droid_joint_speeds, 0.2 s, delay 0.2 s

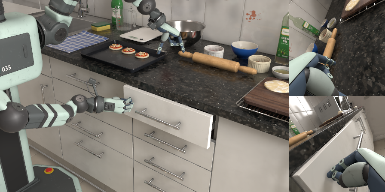R joints 62 -7 65 85 -33 41 -33, 398 301 780, 0 98 -21, 100 0 0, 0, tips 11 42 101, 17 36 103, 3 42 105, -10 42 102. L joints 164 21 -6 105 38 -15 9, 490 442 966, 0 0 -100, -64 -77 0, 61, tips 13 10 103, 13 -89 104, 5 -37 62, -8 -34 55. Torso joints 597. Camera 1155 -564 1391, -55 70 -46, 78 62 0

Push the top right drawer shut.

[-0.02, -0.09, 0.02, -0.11, 0.05, -0.01, 0.04, 1.00, 0.000, 0.000, 0.000, 0.000, 0.000, 0.000, 0.000, 0.000, 0.000, 0.000, 0.000, 0.000, 0.00, 0.00, 0.00, 0.00, 0.00, 0.00, 0.00, 0.25, 0.000, 0.000, 0.000, 0.000, 0.000, 0.000, 0.000, 0.000, 0.000, 0.000, 0.000, 0.000, 0.000]
